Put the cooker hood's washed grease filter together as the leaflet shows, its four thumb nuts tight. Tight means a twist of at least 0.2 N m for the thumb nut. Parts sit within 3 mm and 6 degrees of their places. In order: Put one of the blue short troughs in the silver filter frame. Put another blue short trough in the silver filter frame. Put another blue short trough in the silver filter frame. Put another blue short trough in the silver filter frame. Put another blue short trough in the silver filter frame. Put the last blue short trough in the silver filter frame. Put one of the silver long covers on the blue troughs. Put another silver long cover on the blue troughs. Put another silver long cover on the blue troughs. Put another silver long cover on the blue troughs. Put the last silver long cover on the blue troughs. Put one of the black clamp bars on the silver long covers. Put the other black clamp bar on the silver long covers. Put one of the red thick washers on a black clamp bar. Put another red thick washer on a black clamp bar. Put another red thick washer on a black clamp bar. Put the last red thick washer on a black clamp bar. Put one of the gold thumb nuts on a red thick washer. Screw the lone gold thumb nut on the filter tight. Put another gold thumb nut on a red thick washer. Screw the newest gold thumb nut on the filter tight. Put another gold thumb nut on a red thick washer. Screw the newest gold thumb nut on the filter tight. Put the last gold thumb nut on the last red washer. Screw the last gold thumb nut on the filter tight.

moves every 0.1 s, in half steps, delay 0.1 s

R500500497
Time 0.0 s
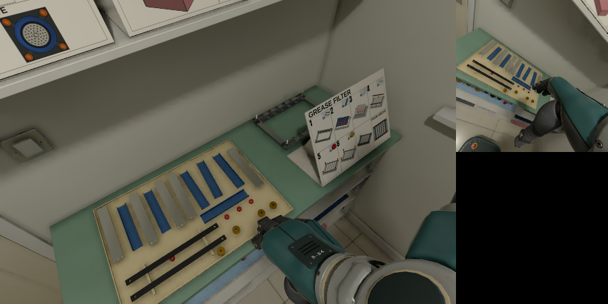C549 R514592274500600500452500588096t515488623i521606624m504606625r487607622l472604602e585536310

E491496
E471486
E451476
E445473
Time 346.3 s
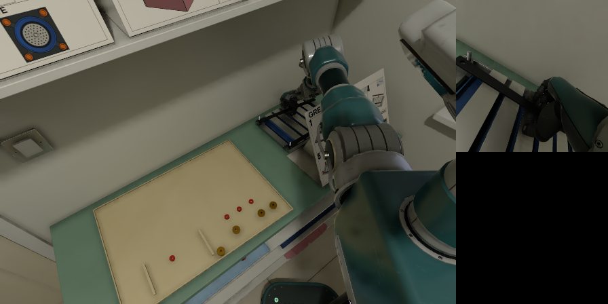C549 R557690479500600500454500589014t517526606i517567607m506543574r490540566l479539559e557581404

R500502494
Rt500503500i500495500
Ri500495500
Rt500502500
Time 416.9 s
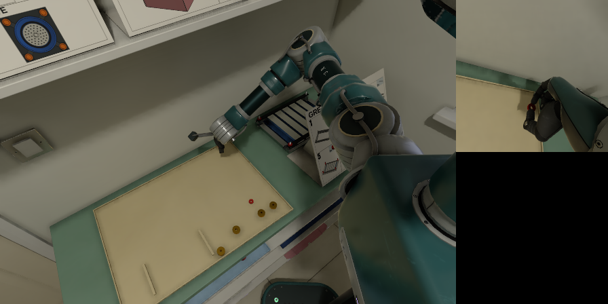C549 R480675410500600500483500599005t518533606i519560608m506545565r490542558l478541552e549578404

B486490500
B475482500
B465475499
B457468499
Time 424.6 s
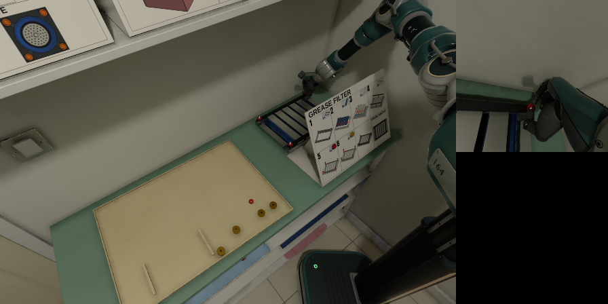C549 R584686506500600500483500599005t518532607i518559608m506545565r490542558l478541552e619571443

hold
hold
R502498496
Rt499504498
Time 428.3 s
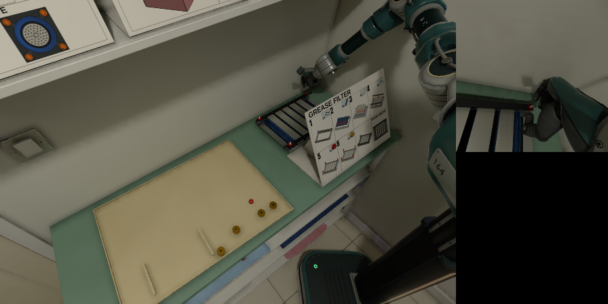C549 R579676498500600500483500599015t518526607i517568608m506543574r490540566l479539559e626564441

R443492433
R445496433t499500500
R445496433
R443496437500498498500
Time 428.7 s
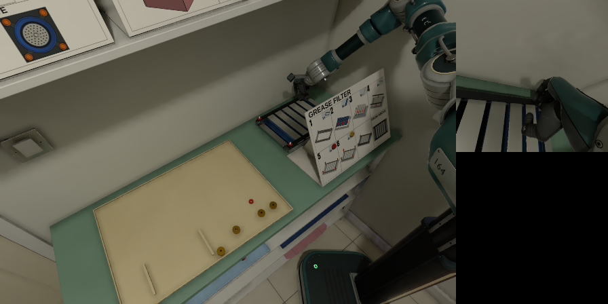C549 R567675484500600500483500599015t518525607i517568608m506543574r490540566l479539559e625565441

R439498439
R435498439498496500500
R435498441
R437500441500498500500
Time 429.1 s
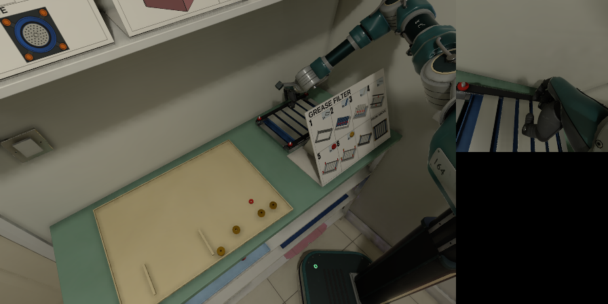C549 R554674472500600500482500598015t517525607i517568608m506543574r490540566l479539559e619569443

R437500441500498500500
R433500443500496500500
R431500445
R433500445500498500500
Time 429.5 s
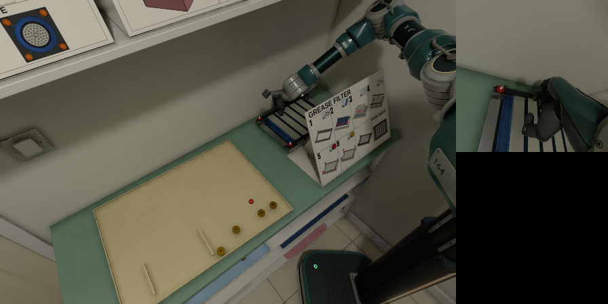C549 R540675460500600500480500598015t517525607i517568608m506543574r490540566l479539559e610575443

R437500443500498500500
R443498441500496500500
R447498437e446520491
R451500431500496502500
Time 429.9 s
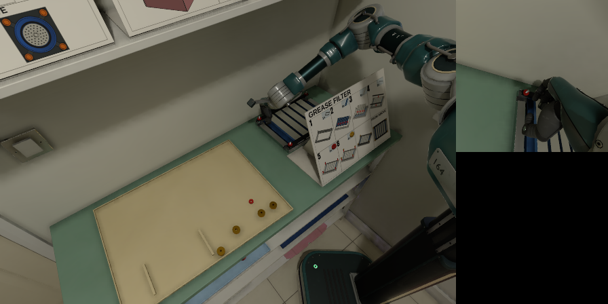C549 R525675448501600500478501598015t517525607i517568608m506543574r490540566l479539559e599582442

R453498427502494502500
R461498421500494500500
R464496419500496500500
R466498419500496500500
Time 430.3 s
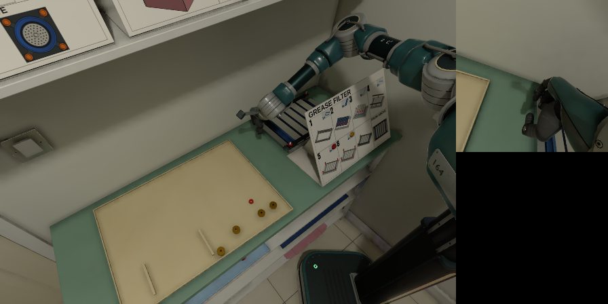C549 R515675433500600500475500597015t517525607i517568608m506543574r490540566l479539559e588586439

R467500421500494500500
R473500440
R483498462500498500500
R496498482
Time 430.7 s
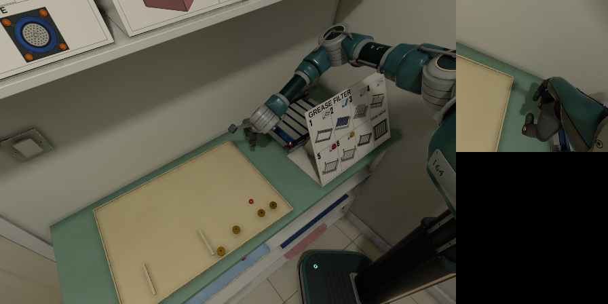C549 R508675418500600500472500596015t517525607i517568608m506543574r490540566l479539559e578590435

hold
hold
hold
hold
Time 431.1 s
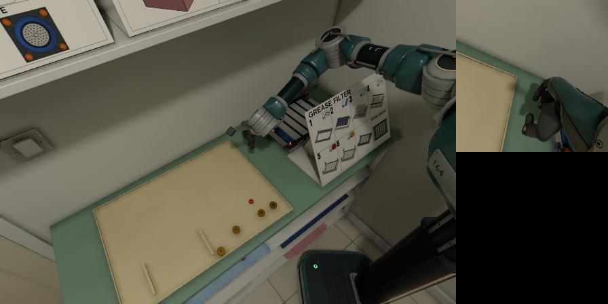C549 R507675416500600500471500596015t517525607i517568608m506543574r490540566l479539559e576591434

hold
hold
R502498500
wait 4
Re492484498
Re486472498
Re484470498
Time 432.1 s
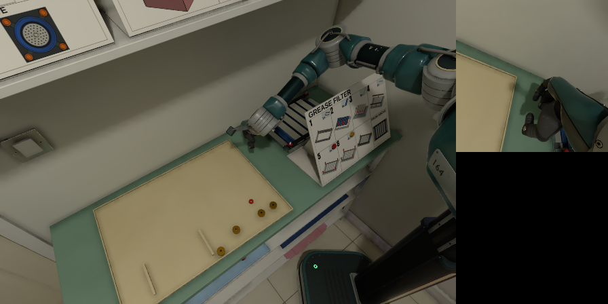C549 R507675416501600500471500596015t517525607i517568608m506543574r490540566l479539559e576590434

Re482474496
Re484472496
Re482472494
hold
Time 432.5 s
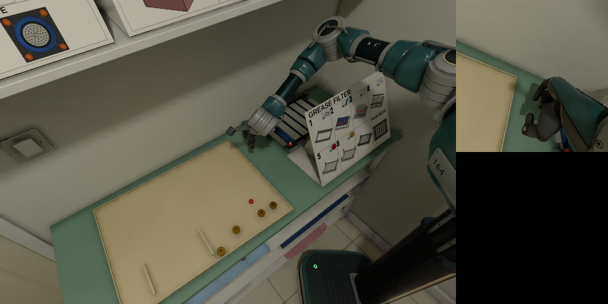C549 R507675416500600500471500596015t517525607i517568608m506543574r490540566l479539559e572584433

hold
hold
R504502482500498500500
R503504464
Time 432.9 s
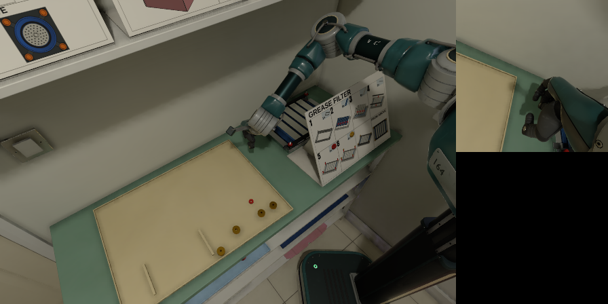C549 R507675416500600500471500596015t517525607i517568608m506543574r490540566l479539559e571581433

R505508442500496500500
R505510426500494500500
R506512418500492500500
R506514416500494500500
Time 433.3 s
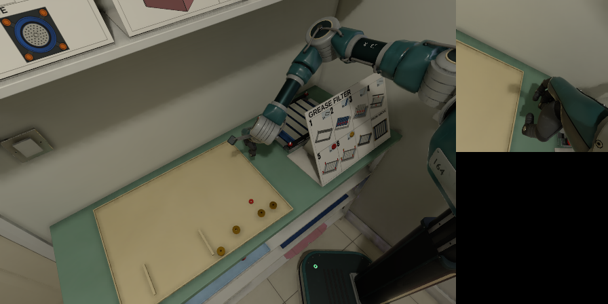C549 R507676405500600500468500595015t517525607i517568608m506543574r490540566l479539559e566584430

R506514416500494500500e453516463
R506512414500494500500
R506512414500494500500
R506514416500494500500
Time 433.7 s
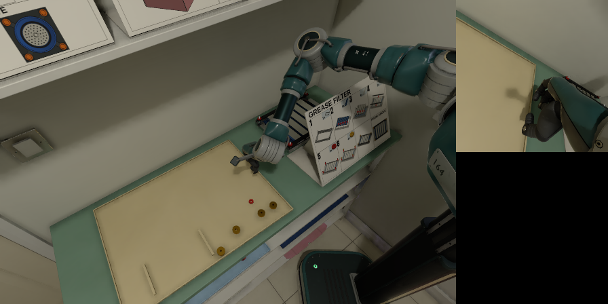C549 R508679387500600500464500593015t517525607i517568608m506543574r490540566l479539559e556587422

R504514418500494500500
R503516420500494500500
R503526426500494500500
R501536434
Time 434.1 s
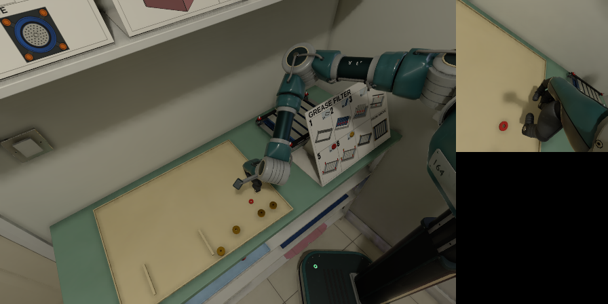C549 R509683370500600500460500592015t517525607i517568608m506543574r490540566l479539559e547593412

R499534456
R498524476
R498512490
hold
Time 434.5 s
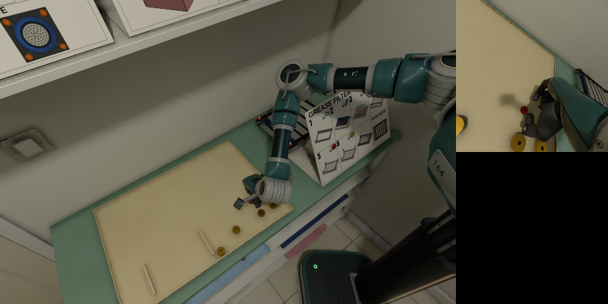C549 R508690360500600500459500591015t517525607i517568608m506543574r490540566l479539559e543599403

hold
hold
R502504498
R502510498
R502516498
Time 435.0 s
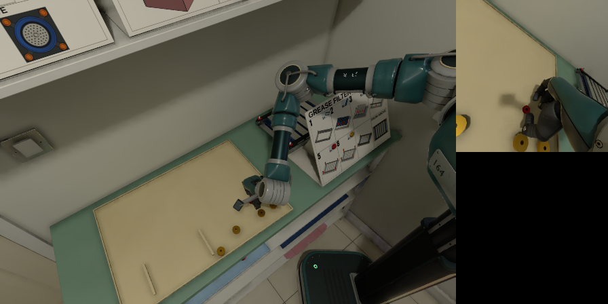C549 R508690360500600500459500591015t517525607i517568608m506543574r490540566l479539559e542599403

R500516498
R500514500
R502510498
R502508498
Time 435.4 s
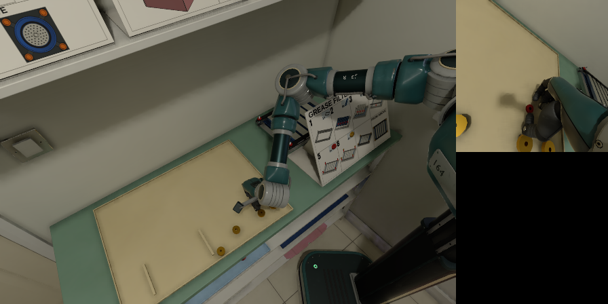C549 R508694360500600500459500591015t517525607i517568608m506543574r490540566l479539559e543601402

hold
hold
hold
R502500498
R502502498
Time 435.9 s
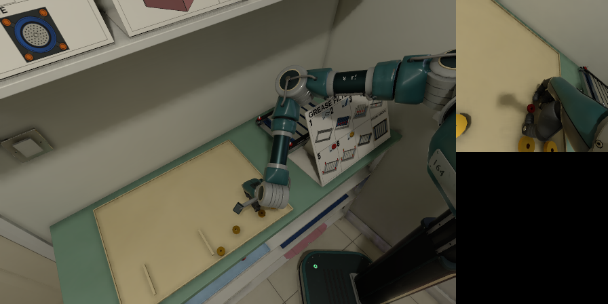C549 R508695360500600500458500591015t517526607i517568608m506543574r490540566l479539559e543602401

R502504498t501499499
hold
R502502498
R502502498t499500500
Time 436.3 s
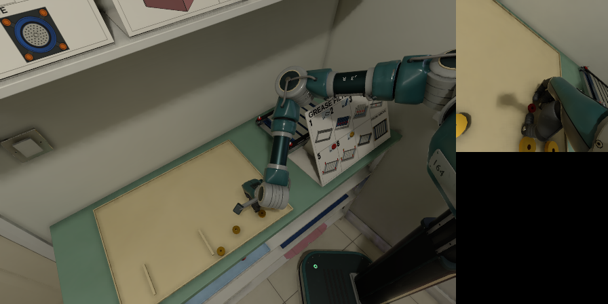C549 R508696360500600500458500591016t518525606i517568608m506543574r490540566l479539559e543602401

hold
R502502498
hold
hold
Ri499500501
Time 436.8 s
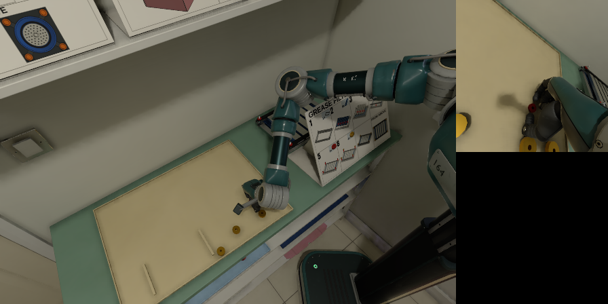C549 R507696360500600500458500591016t517525606i517568607m506543574r490540566l479539559e543603401

hold
Ri499501501
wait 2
Rt501504501i501496501
hold
Rt501504500i501495500
Ri500495500
Rt500502500
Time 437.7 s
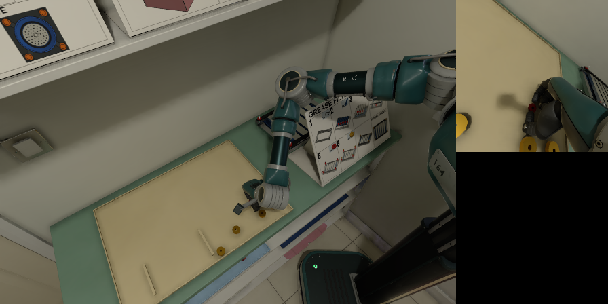C549 R508696360500600500458500591009t518529607i518564607m506543574r490540566l479539559e543603401

R504500498t500502500i500496501
Rt500503500i501496501
Rt500503500i501496501
Rt500500499i500499499
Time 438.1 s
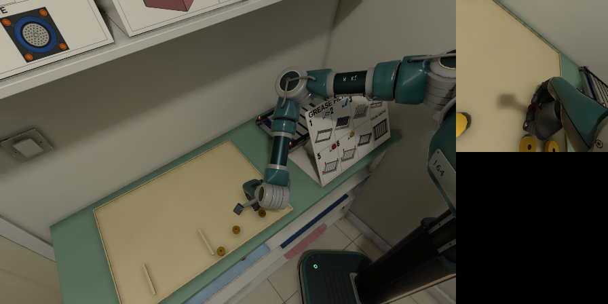C549 R508696360500600500459500591005t518531607i518560608m506543574r490540566l479539559e543603401

R502502498t500502498i500498498m500500498r500500498l500500499
Rt500503498i500497498m500500497r500500497l501500497
Rt500504498m500500497
Rm500500497r500500497l501501497
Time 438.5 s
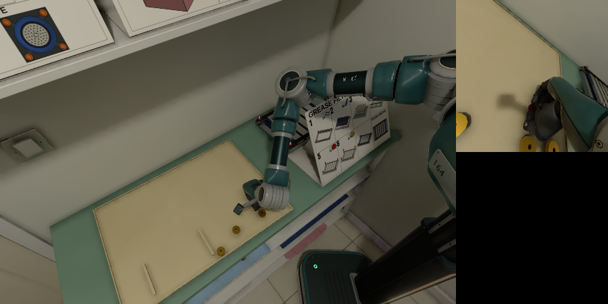C549 R508696360500600500458500591005t517532606i518560607m506544572r490540564l479539558e543603401

R502500498i501496499m500500497r500500497l500500498
Rm500500497r500500497l500500498
R502498498m500500497r500500497l500500498
hold
